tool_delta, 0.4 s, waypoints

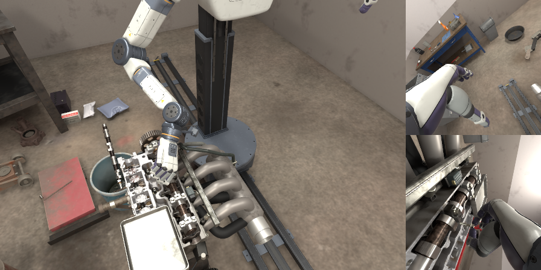R -162 714 462, -64 71 -29, 41 0 -91, 1, tips 17 34 106, 19 57 108, 7 44 71, -10 40 63, -21 40 57. L 364 216 507, 0 100 0, -44 0 90, 96, tips 15 12 123, 21 -106 124, 4 -106 125, -13 -107 122, -28 -104 102. Base. Camera 1474, -1 74 68, 100 1 0

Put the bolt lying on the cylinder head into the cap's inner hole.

R505500484500495500499t500501499i500499500m500500500r500500500l500500500 L500500501 B500500500
